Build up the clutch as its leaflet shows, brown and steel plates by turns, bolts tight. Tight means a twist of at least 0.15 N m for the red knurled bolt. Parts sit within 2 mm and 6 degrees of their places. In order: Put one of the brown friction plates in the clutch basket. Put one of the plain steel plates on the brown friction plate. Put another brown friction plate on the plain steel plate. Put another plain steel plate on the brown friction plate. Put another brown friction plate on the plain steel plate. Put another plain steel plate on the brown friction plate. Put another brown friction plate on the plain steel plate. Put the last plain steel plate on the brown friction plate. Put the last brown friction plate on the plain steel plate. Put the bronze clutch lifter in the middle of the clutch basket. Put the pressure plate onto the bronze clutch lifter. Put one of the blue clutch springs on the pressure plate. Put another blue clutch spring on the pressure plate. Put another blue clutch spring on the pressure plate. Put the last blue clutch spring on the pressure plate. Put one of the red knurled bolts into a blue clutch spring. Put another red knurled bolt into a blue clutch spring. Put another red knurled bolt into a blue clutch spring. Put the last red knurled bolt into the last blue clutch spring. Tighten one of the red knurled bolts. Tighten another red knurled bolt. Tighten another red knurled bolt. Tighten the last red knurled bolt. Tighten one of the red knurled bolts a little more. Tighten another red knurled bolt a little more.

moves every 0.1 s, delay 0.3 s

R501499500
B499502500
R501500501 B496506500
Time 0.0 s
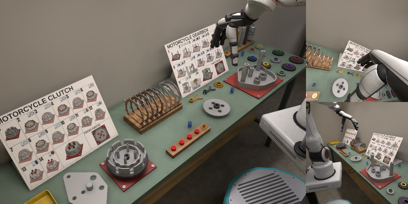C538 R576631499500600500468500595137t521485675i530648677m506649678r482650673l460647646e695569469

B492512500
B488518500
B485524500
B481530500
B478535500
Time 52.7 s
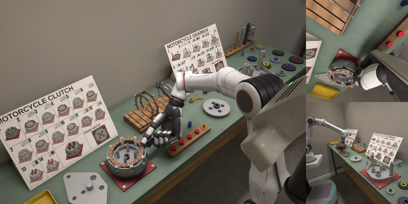C538 R493694431428521434527596502000t522559676i525576678m510564589r485561579l469559572e570599384

R500499500
hold
Rt504522491i502478490
R500500500t501507497i500492497
Rt500499500i501500500
R501499500t501499500i501501500
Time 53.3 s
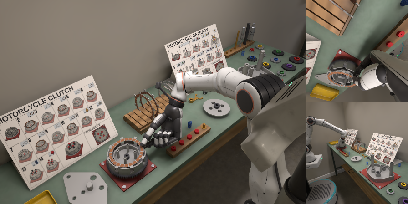C538 R493695431428522434527596502000t522559676i525576678m510564589r485561579l469559572e570599384

R500498500t501499500i501502500
Rt501499500i501503500
R502498501t501498499i501504500
R511497504
R520494509t500499500i500504501
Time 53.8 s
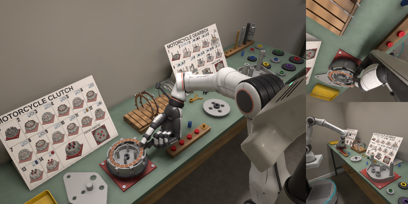C538 R493694431428522434527596502000t522555676i525577677m510564589r485561579l469559572e570599384

R522482513502500499500i500501500
R519471518505499496500t499499500i499500500m500499503r500499502l500499502
R514473525509498492500t499498500i498500500m500499508
R510481532512498489500t499498501i499501501m500497507r500497508l501497507
R508483534513498488500i499501500m499499508r500498505l501499504
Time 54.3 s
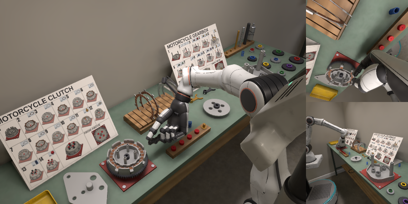C538 R501689435428524435529596504000t523553676i525581678m510564589r485561579l469559572e573599384

R509483534513498487500t500499501m499500508r501496506l501498507
R510484535514498487500t500499500i499500500r501498505l501499506
R510486535514498487500l501499505
R511486535514498487500i499500500m500500502r500500503
R511486535514498487500r499501502
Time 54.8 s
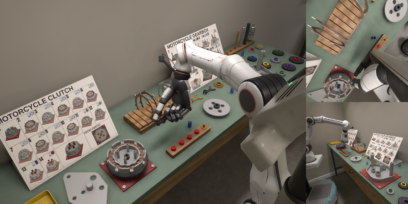C538 R508680456440556442550582528000t522551677i523582678m509562603r486556589l469555582e571599384

R510487534514498488500r499501502l500500501
R508489534515498487500
R507491534515498487500
R505493535514499487500
R503496536514499487500
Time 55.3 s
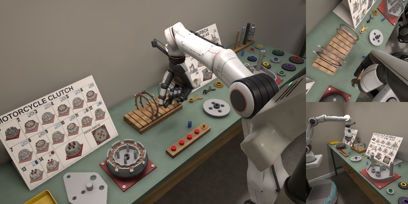C538 R515675476459581458566558549001t522550677i522582678m509562605r486557593l469555585e566603389

R500499536515498488500
R499500536515498487500
R499500536515498487500
R498500536515498487500
R498500536515498487500
